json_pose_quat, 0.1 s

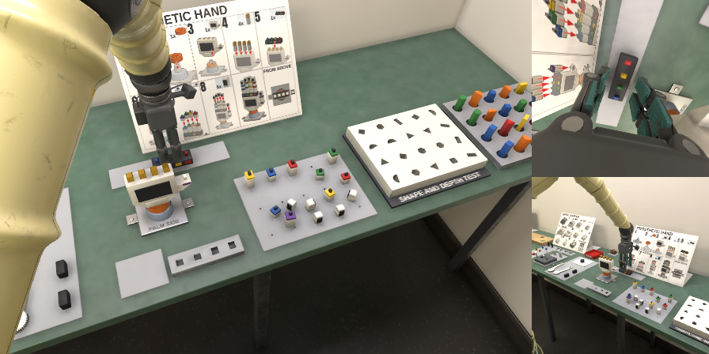R 829 -328 59, 0 0 -100, -96 -28 0, 45. Base. Camera 185 -496 751, 62 -5 -78, -6 -100 2
{"arm": {"position": [0.829, -0.328, 0.059], "rotation": [0.000, 0.800, -0.600, -0.001], "gripper": 0.045}, "base": [0.000, 0.000, 0.000]}

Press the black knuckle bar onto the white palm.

{"arm": {"position": [0.828, -0.330, 0.058]}}
